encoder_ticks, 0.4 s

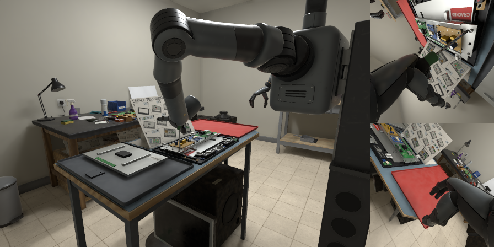R joints -44 97 16 82 -37 48 108, 447 -535 184, 0 0 -100, 86 51 0, 63, tips 16 7 123, 27 86 125, 6 86 125, -16 86 121. L joints 75 82 -113 118 -50 -34 48, 580 184 179, 95 21 -23, -15 96 24, 29, tips 16 6 124, 24 -40 68, 6 -38 65, -13 -38 60. Torso joints 735. Base. Camera -131 809 370, 67 -71 -22, -73 -69 -1
1553,3155,2235,2984,1629,2598,3273,63,16,7,123,27,86,125,6,86,125,-16,86,121,2897,2978,760,3389,1477,1659,2590,29,16,6,124,24,-40,68,6,-38,65,-13,-38,60,735,0,0,2048

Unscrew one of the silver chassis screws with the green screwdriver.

1553,3155,2236,2984,1629,2599,3273,62,17,8,123,27,85,125,6,87,125,-16,86,121,2897,2955,741,3426,1608,1539,2497,30,17,6,124,24,-40,67,6,-40,59,-13,-39,59,735,0,0,2048
